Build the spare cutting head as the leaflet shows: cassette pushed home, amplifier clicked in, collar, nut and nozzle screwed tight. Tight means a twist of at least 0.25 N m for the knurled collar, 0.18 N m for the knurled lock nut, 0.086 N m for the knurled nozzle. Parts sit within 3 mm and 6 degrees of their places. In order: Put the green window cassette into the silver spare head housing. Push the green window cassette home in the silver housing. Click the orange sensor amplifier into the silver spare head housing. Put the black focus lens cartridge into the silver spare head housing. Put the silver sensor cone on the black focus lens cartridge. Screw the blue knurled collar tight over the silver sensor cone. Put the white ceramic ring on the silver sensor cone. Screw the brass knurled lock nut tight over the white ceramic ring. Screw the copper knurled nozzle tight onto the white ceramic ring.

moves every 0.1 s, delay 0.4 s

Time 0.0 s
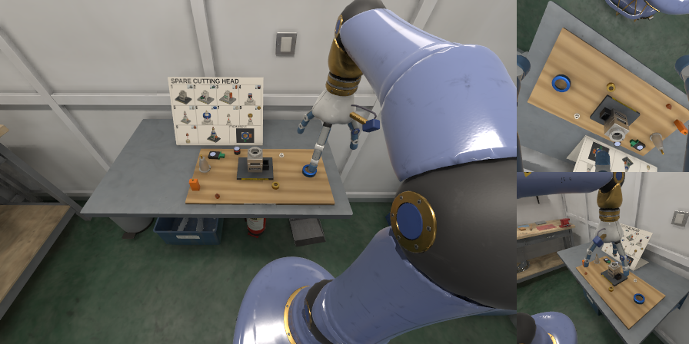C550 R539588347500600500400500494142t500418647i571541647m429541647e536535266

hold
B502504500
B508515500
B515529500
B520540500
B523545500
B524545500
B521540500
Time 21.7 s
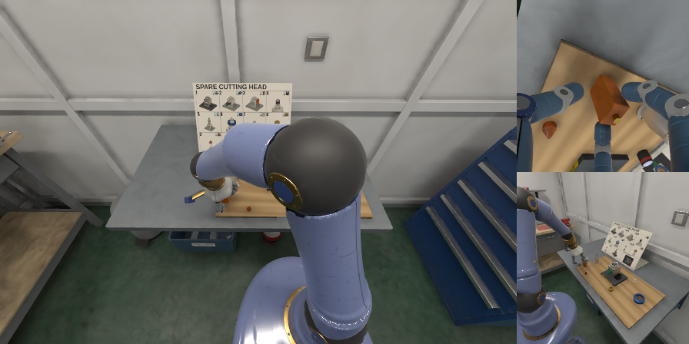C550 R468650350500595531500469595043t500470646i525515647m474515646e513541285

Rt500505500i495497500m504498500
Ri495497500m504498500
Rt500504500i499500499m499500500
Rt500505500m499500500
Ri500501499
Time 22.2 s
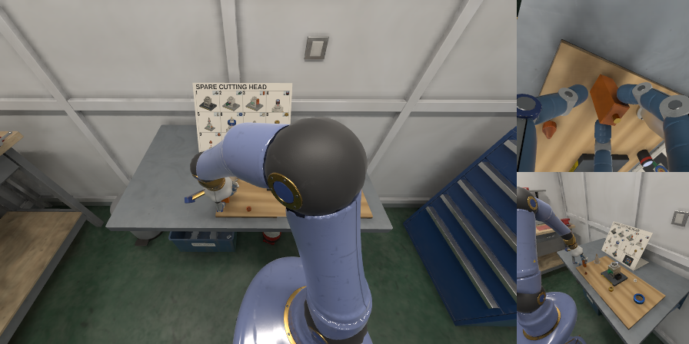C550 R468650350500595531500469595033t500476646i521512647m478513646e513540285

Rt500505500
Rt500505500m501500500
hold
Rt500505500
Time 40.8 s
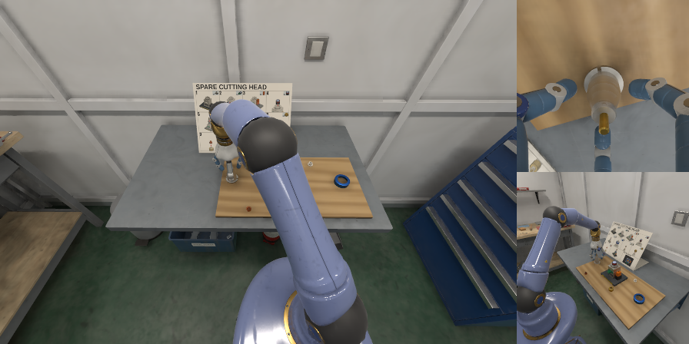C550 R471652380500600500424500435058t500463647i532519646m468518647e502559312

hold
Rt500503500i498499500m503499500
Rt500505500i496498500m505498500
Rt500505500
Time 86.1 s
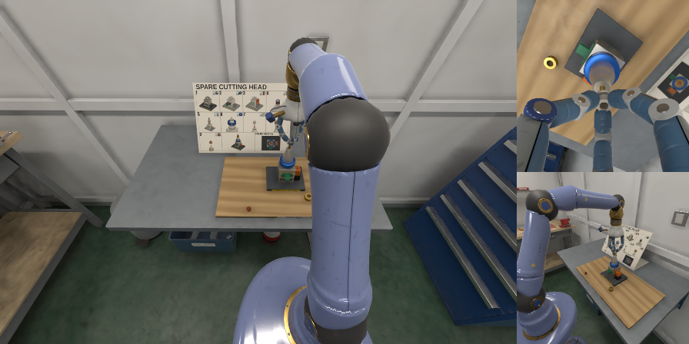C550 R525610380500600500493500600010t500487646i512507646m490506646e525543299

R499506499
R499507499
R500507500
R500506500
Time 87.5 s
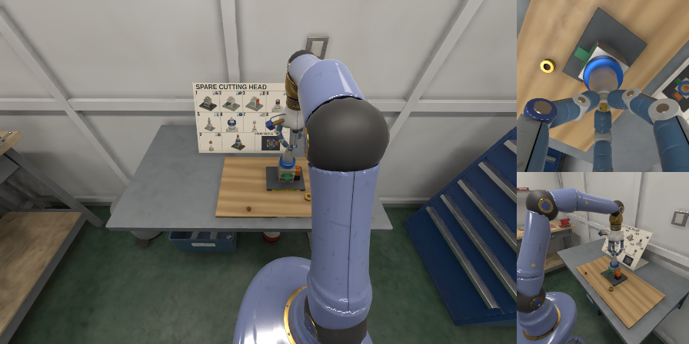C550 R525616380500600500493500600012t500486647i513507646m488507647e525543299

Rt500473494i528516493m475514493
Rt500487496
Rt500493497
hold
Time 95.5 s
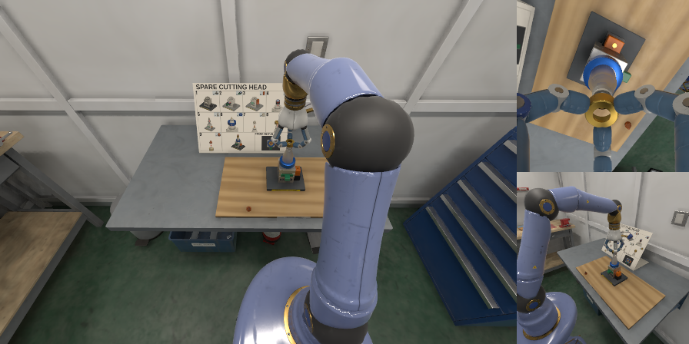C550 R525617380503600502492503400025t500478632i518510632m483509631e531542298

R500503501
R500504501
hold
R500504500
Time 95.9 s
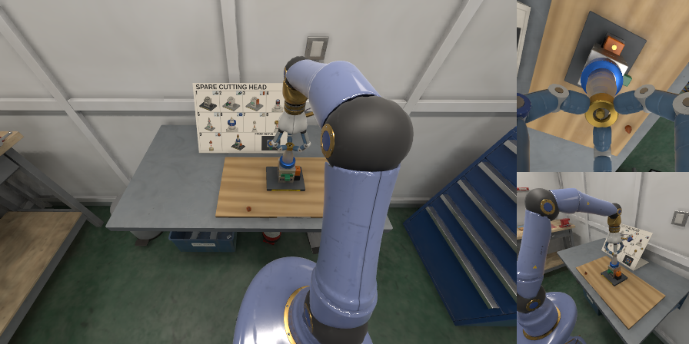C550 R525619380503600502492503400025t500478632i518509632m483509631e531542298

hold
hold
hold
R500501501497504497500
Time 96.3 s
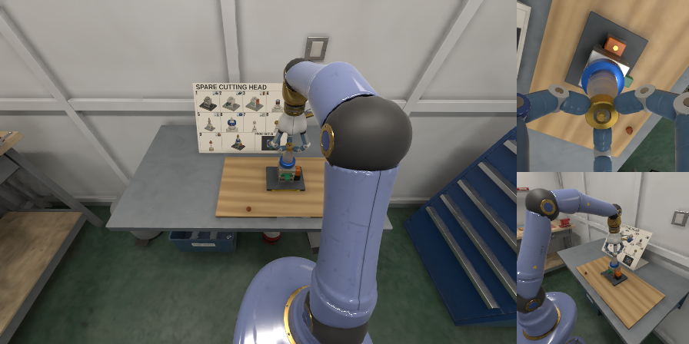C550 R525620380503600503492503400025t500478631i518509632m483509631e531542299

R499499501495508495500
R499500502496512497500
R500500501499515499500
R499500500500516500500e494502503
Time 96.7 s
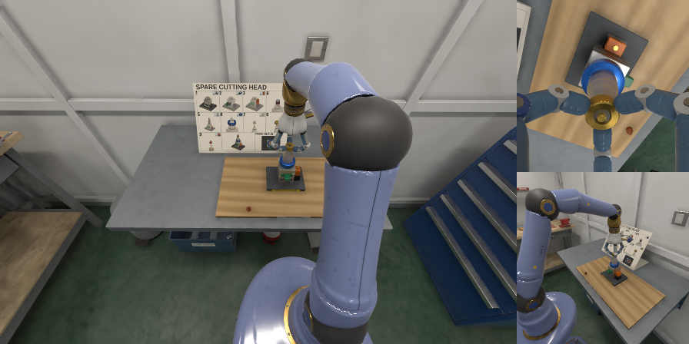C550 R525620380503600502491503400025t500478631i518509632m483509631e530543300

R498499500500516500500
R499500501500516500500
R500500502500516500500
R500501501499515500500
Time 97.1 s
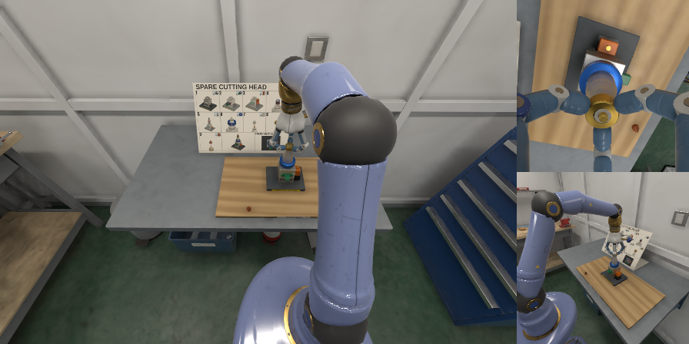C550 R525620380507600497472499404025t500478631i518509632m483509631e528544302

R500501500499514500500
R500502500500512500500
R501502500500509500500
R501502500500505500500
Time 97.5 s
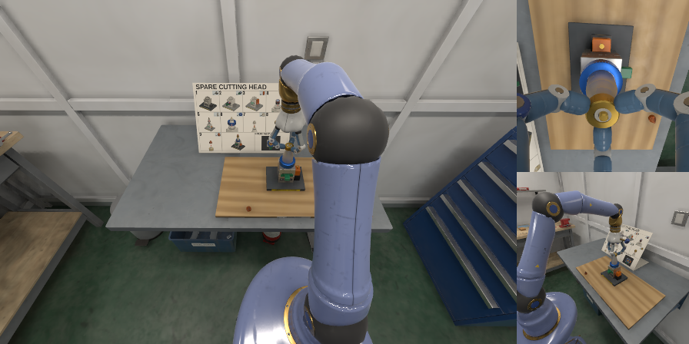C550 R525620380506600495448499415025t500479631i519509632m483509631e527545303

R500502500
hold
Rt500504499i492495496
hold
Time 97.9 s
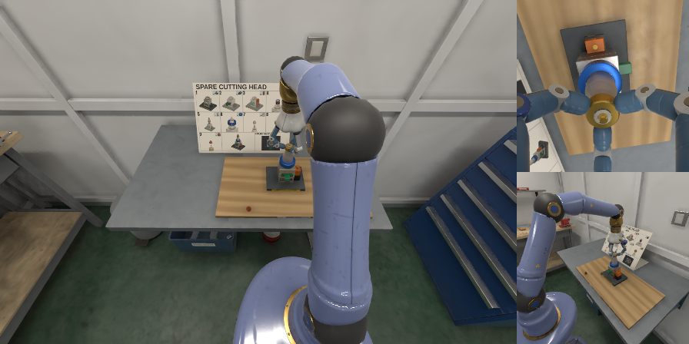C550 R525621380505600494437498423025t500479631i519509632m483509631e527545304

hold
R500500501500524500500
R500499501500549500500
R500499501500557500500
R500500501499558500500
R501500500499558500500
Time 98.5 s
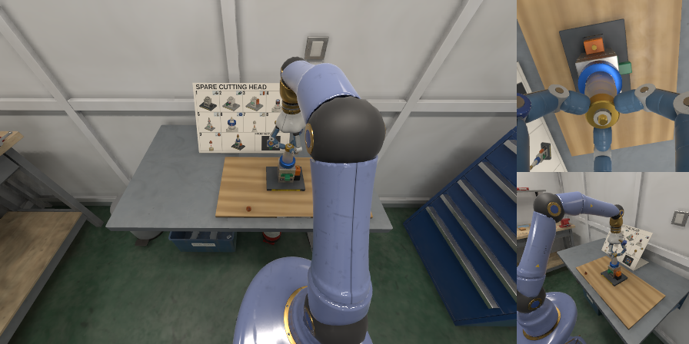C550 R525621380504600494426499433025t500478632i519509632m483509631e527545304

R501500500500558500500e493500498
R500499500500558500500
R500499500500558500500
R501500500500557501500
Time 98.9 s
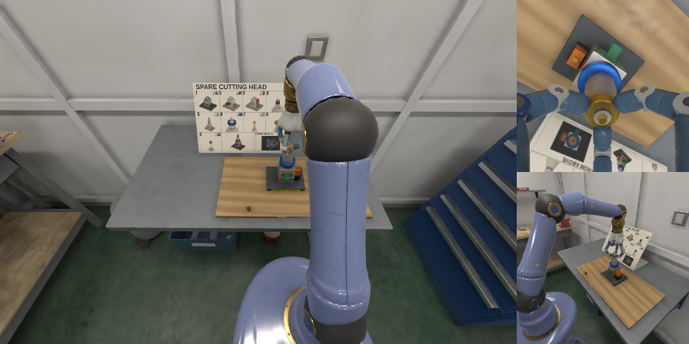C550 R525620380498600492401499513025t500478632i519509632m483509631e525546304

R501500500500557501500
R501500499500558500500t500505497i493497496
R501500499500558500500
R500500499500558500500e489498492
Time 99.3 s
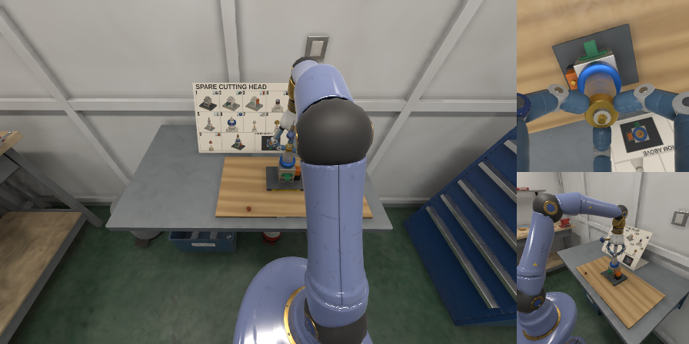C550 R525620380493600497446499584025t500478632i518508632m483509632e523545302

R500500499500558500500
R500500499500557500500
R500500499500558500500
R499500499500558500500
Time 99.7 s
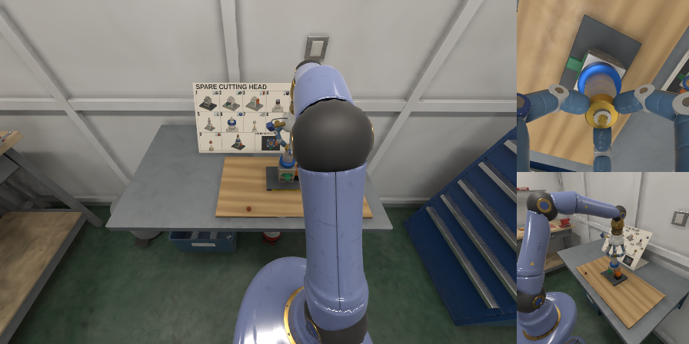C550 R525620380493600504530499595025t500478632i518509632m483509632e520544299

R499500499500558500500e483504498
R499500499500558500500
R499500499500558500500
R499500500500558500500
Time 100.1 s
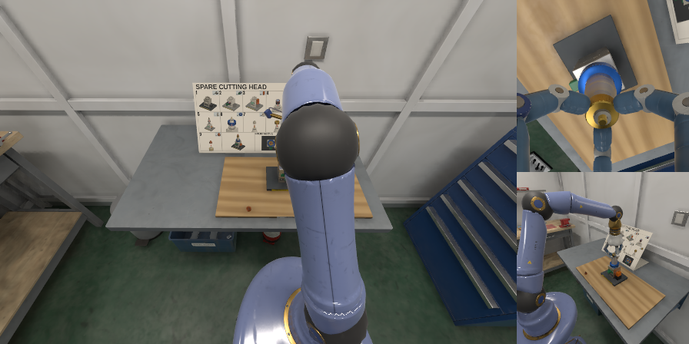C550 R525620380498600508592499539025t500478632i518509632m483510632e515544296

R498500500500558500500e475514508
R498500500500557500500
R499500500499554500500t500503498i494497496m503497498
R499500501498535504500t500501500i498499499m501499500
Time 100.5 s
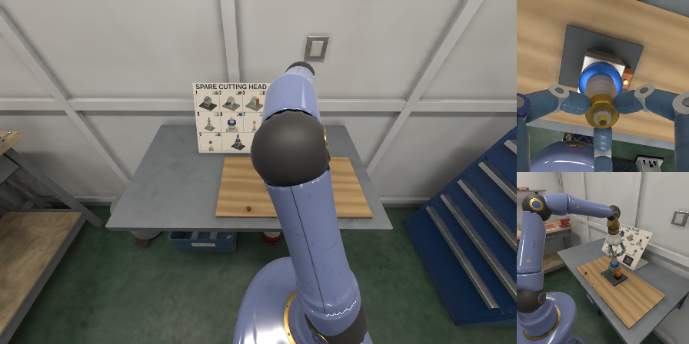C550 R525620380504600507589499454025t500479632i518509632m483510632e507547297

R500500501498511507500t500499500i500501500m499500500
R500499500498481505500t500498500i501500500m499500500
R500500500499456502500t500498500i501501500m498501500
R500500501500446501500t500497500i502500500m498501500
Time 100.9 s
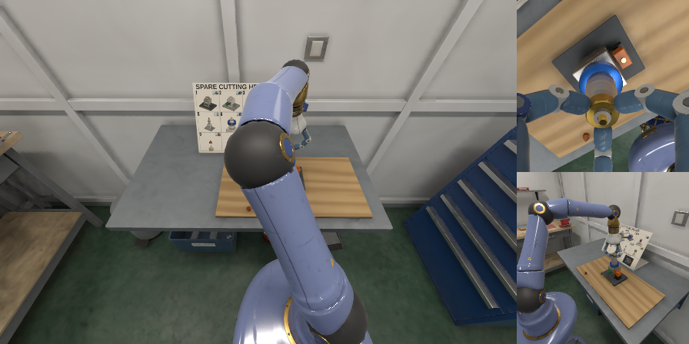C550 R525620380505600501536499407026t500479632i519510633m483510632e500553301

R500500501500444500500t500496500i503501500m496502500
R500499500500444500500t500497500
R500499499500445500500
R501499499500445500500i501502499m499501500e511495498
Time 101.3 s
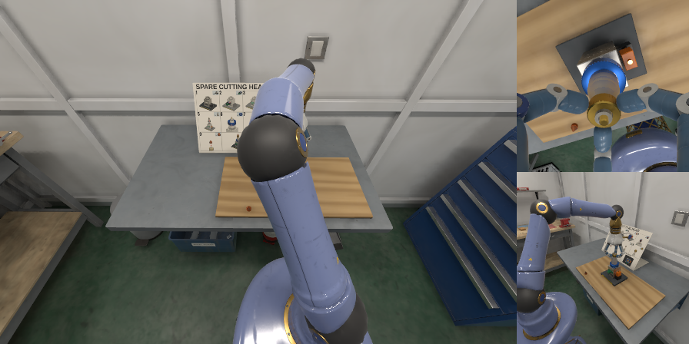C550 R525620380500600500577500436030t500476632i521511633m481511632e506550302

R500500500500445501500m499501500
R500500500500445501500t500500501
R501499500500444500500
R500499500500444500500
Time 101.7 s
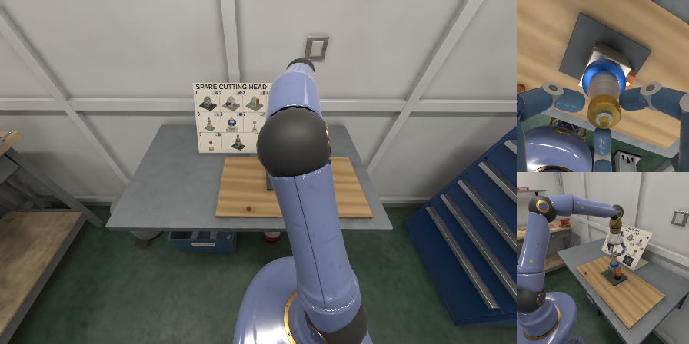C550 R525620380500600500599500515036t500473632i523512633m478513632e512547300

R500499501500445500500
R500500501500445500500
R500500500500444500500
R500499500500444500500e506498499
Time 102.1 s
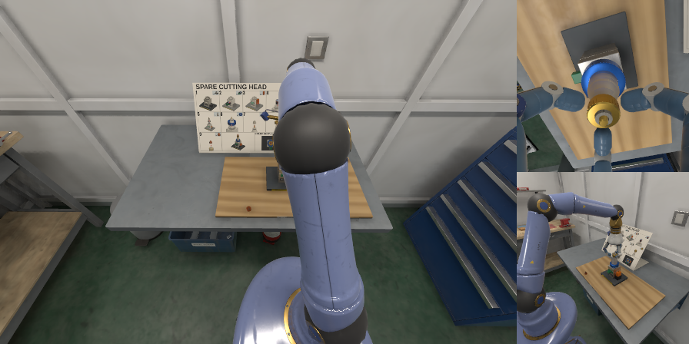C550 R525620380500600500555500584037t500473633i523513632m477513632e517545300

R500499500500445500500
R500500500500445500500
R501500500500445500500
R500500500500444500500
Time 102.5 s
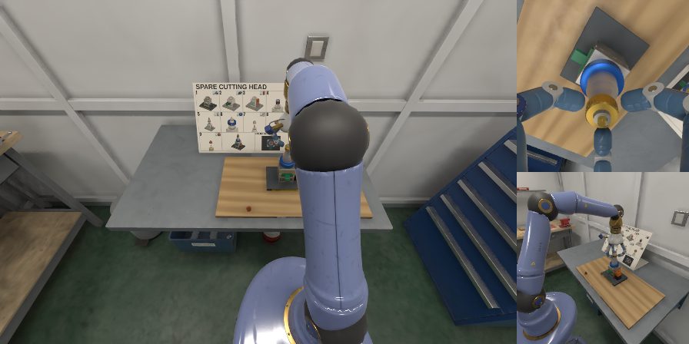C550 R525620380500600500474500597037t500473633i523513632m477513632e521544300

R499499500500444500500
R500499500500445500500
R500499499500445500500
R500500500500444500500
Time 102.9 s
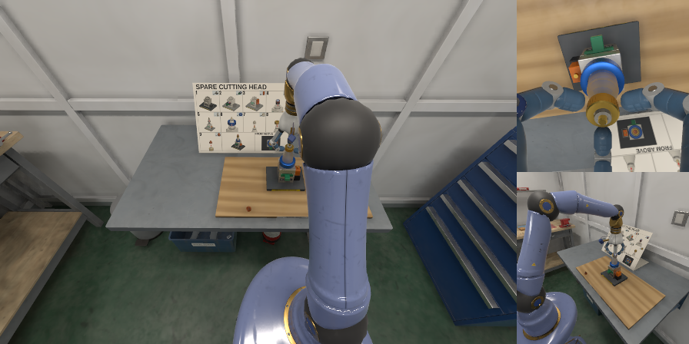C550 R525620380500600500411500546037t500473633i523513632m477513632e524544300

R500500500500445500500e503500501
R500500500500445500500
R499499500500444500500
R500499500500444500500
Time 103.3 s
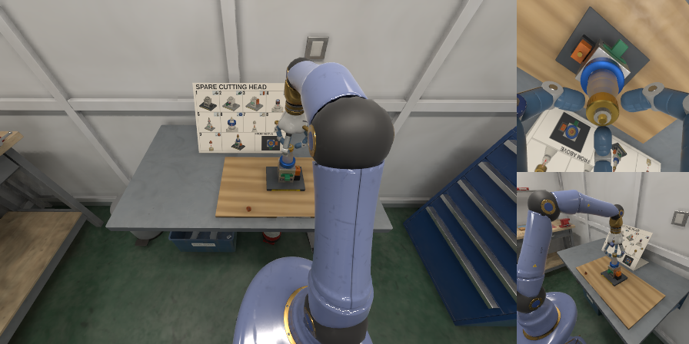C550 R525620380500600500407500464037t500473633i523513632m477513632e528543300

R500499500500449500500t500503500i498499501m502499501
R501499500501468500500t500509500i493496501m507496501
Rt500502500i497498500m502499500
R500500500500498500500t500502499i496498498m504498498
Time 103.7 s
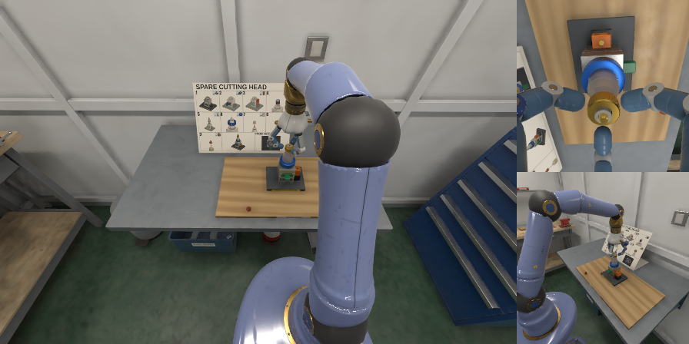C550 R525620380500600499474499404037t500473633i523513632m477513632e530543300

Rt500503497i495497496m506497496
Rt500504498m505497497
Rt500504498i495497497m505497497
Rt500502499i496498498m503498498
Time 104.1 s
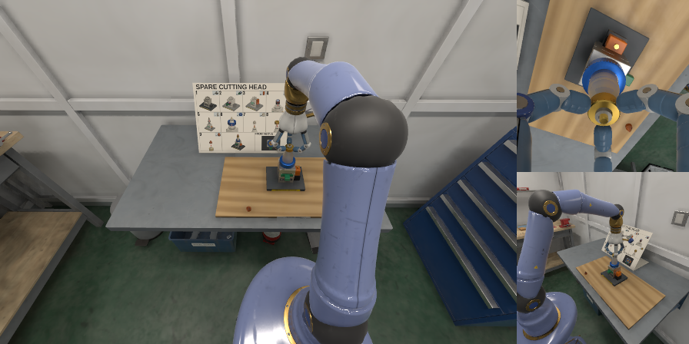C550 R525620380500600500493500400029t500477633i520511633m481511633e531543300

hold
hold
Rm504498498
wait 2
Ri495498498
hold
Rt500502499
Ri495497497
R499501500500504500500t500503499i494496497m506497497
R499501500500525500500t500506498i491495495m509495495
R500501500500548500500t500506497i490495494
R500501500500558500500t500507497i488495493m509494494
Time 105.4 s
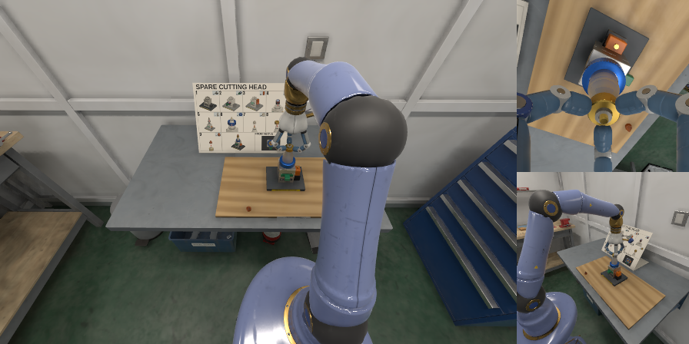C550 R525620380500600500492500400025t500480631i518511632m482510631e531543300

R500501500500559500500m509494494
R500501500499560500500t500507496e490501501
R500500500499560500500
R499501500500559500500
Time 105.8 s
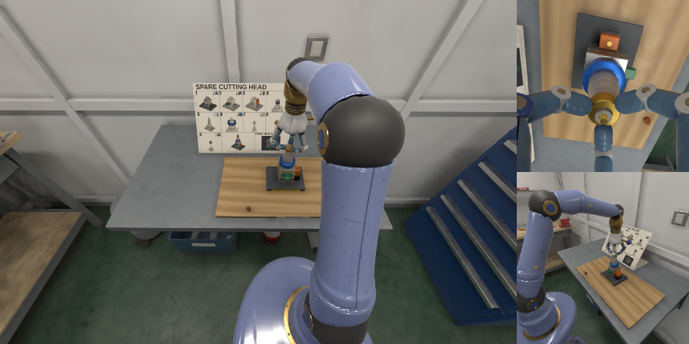C550 R525620380500600500447500415024t500480631i519510632m483510631e529543300

R499501500500560500500
R499501500500560500500
R499500500500559500500
R499500500500559500500
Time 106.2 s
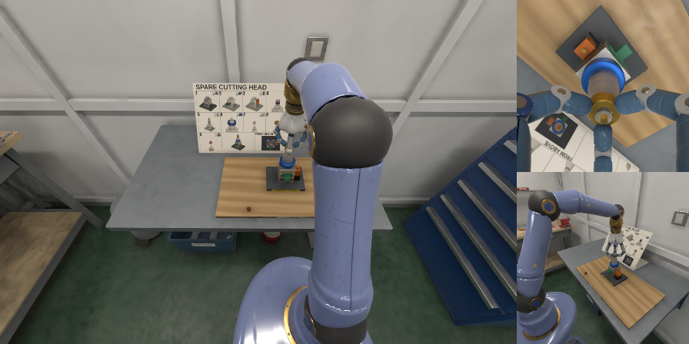C550 R525620380500600500400500500024t500480631i519510631m483510631e526544300

R499501500500560501500e489503501
R499501500500560501500
R499501500500559500500
R499501501500560500500
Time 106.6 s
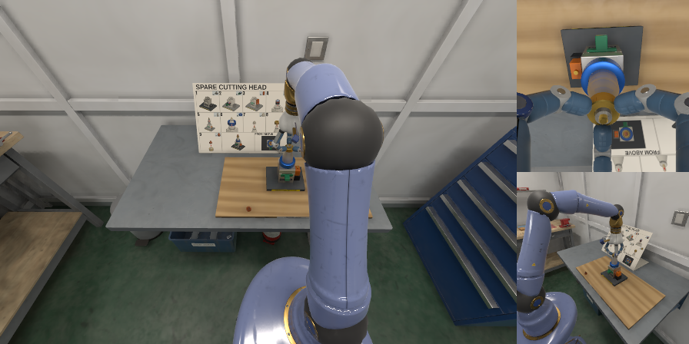C550 R525620380500600500429500570024t500480631i518510631m483509631e523544300

R499501501500560500500
R499501501500559500500
R499501501500559500500e486504502
R499501501500560500500i489496494m511496494
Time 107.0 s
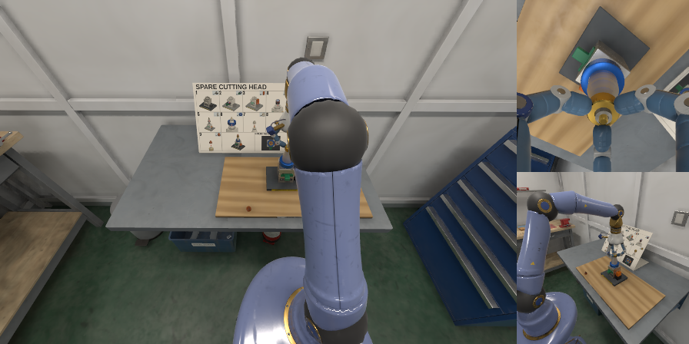C550 R525620380500600500511500599024t500480631i518510631m482509631e519545300

R499501501500560500500
R499501501500560500500
R500501501500560500500
R500501501500559500500e483509503
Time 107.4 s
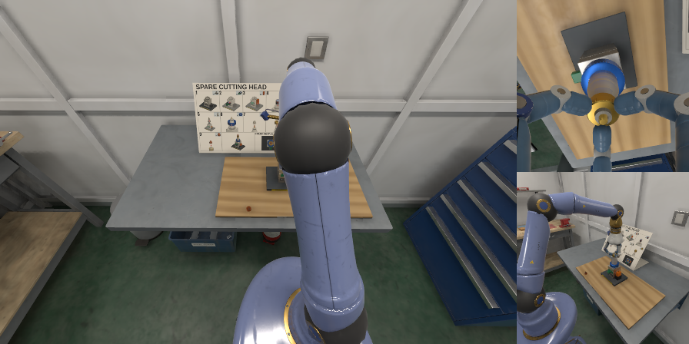C550 R525620380500600500585500553024t500480631i518510631m482510631e513546300

R500501501500559500500
R500501500500560500500
R500502500500556500500t500504497i491496495m508495495
R500502500500536500500t500502499i497499498m503498498
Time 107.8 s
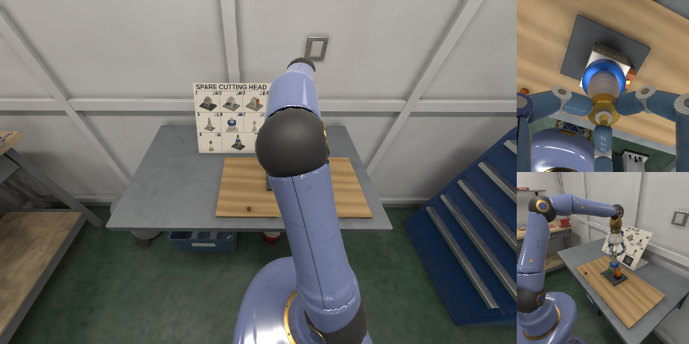C550 R525620380500600500594500466024t500481631i518510631m482511631e508549301

R500501500499511500500t500499500i500501500m499500500
R500501500499480500500t500499500i501501500
R500501500500456500500t500498500i501501500m498501500
R500501500501446500500t500497500i502501500m498502500
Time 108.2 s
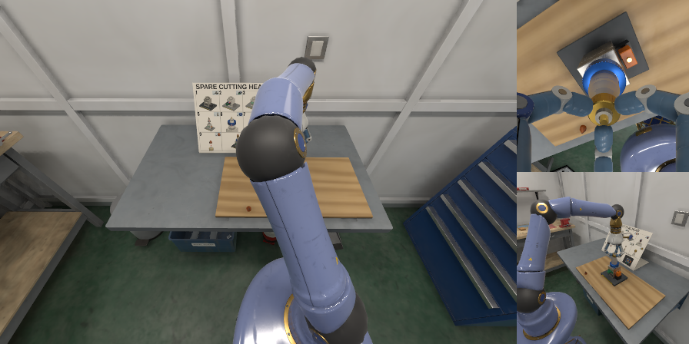C550 R525620380500600501539501408024t500481631i518510632m483511631e502552302

R500500500501444500500t500495500i503501500m496503500e512493497
R500499500500445500500t500496500
R500499500500445500500m498501500
R501500500500445500500t500498501m499500501
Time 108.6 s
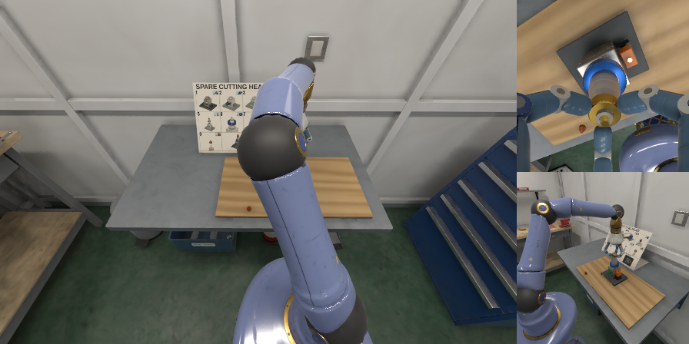C550 R525620380500600500570500429028t500479631i520512632m481511631e506550301

R500500500500444500500
R500500500500444500500
R501499500500445500500
R501499500500445500500
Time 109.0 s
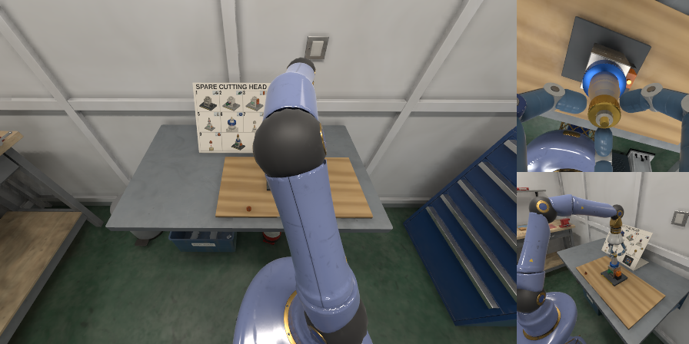C550 R525620380500600500600500504036t500475631i522513632m477514632e512547301

R500499500500444500500
R500500500500444500500e507498499
R500500500500445500500
R500500500500445500500
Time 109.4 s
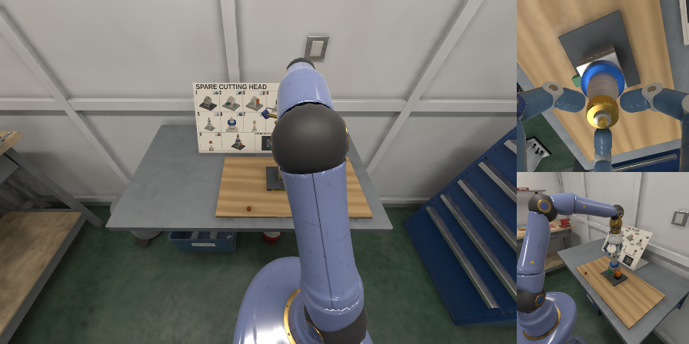C550 R525620380500600500564500577037t500474632i523513632m477514632e517545300

R501500500500445500500
R501500500500445500500
R500500500500444500500
R500500500500444500500
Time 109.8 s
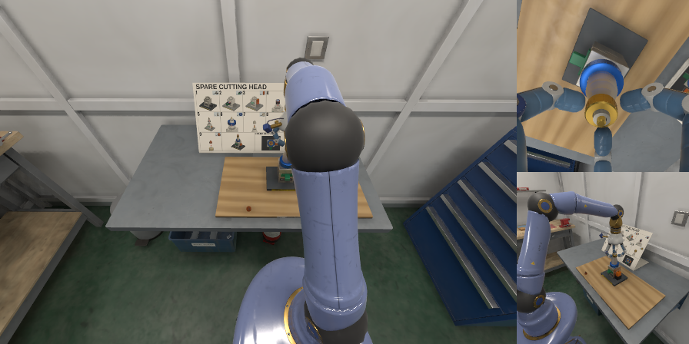C550 R525620380500600500485500599037t500474632i523513632m477514632e521544300

R499500500500445500500
R500500500500445500500e503500501
R501500500500445500500
R500500500500444500500
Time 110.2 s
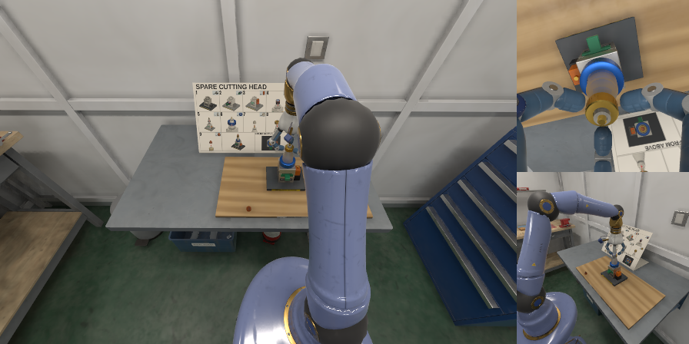C550 R525620380500600500411500545037t500474632i523513632m477514632e525544300

R500499500500445500500
R500499499500445500500
R500500499500444500500
R500500500500444500500
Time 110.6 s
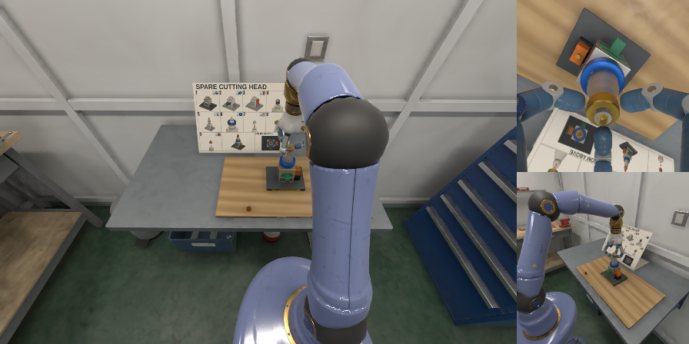C550 R525620380500600500403500474037t500474632i523513632m477514632e527544300

R500500501500449500500t500503500i498499500m502499500
R500500500501468500500t500509500i493496500m507496500
Rt500501500i499500500m501499500
R500499500500498500500t500503499i496498498m504497498
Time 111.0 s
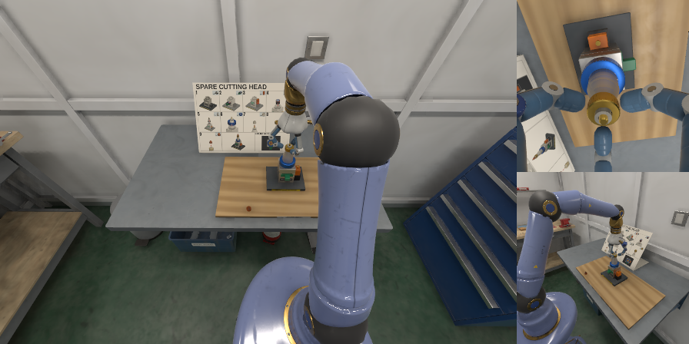C550 R525620380500600500455499411037t500474632i523513632m477513632e530543301

Rt500503497i493496495m507496495
R500500500t500505497i492495495
Rt500505497i491495494m507496495
Rt500502499i493496496m505497497
